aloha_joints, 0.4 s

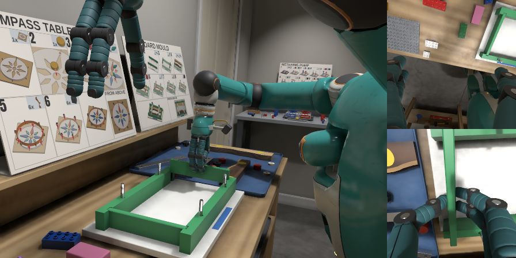R joints 81 57 -54 111 87 -97 -11, 443 -149 945, 1 4 -100, 16 99 5, 5, tips 0 -12 144, 12 11 146, -12 11 146. L joints 115 79 -66 83 -72 115 -54, 470 337 1199, 0 0 -100, 0 -100 0, 126, tips 0 75 145, 12 -74 147, -12 -74 147. Torso joints 460. Base. Camera 298 702 1218, 19 -96 -19, -98 -20 5
[2.007, 1.378, -1.156, 1.454, -1.249, 2.015, -0.946, 1.00, 0.000, 0.075, 0.145, 0.012, -0.074, 0.147, -0.012, -0.074, 0.147, 1.409, 0.993, -0.949, 1.935, 1.513, -1.687, -0.197, 0.04, 0.000, -0.012, 0.144, 0.012, 0.011, 0.146, -0.012, 0.011, 0.146, 0.460, 0.000, 0.000, 0.000]

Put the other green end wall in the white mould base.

[2.008, 1.378, -1.156, 1.454, -1.249, 2.015, -0.945, 1.00, 0.000, 0.075, 0.145, 0.012, -0.074, 0.147, -0.012, -0.074, 0.147, 1.394, 0.990, -0.957, 1.934, 1.498, -1.677, -0.201, 0.00, 0.000, 0.016, 0.127, 0.012, -0.014, 0.132, -0.012, -0.014, 0.132, 0.460, 0.000, 0.000, 0.000]
